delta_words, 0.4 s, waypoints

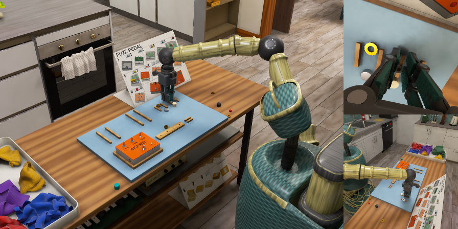R -22 1032 1662, 0 100 0, 70 0 71, 15. Base. Camera 1080, 0 57 83, 100 0 0

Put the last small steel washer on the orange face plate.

R left 48 up 38 near 130 tipaway 0 close 6 B500500500
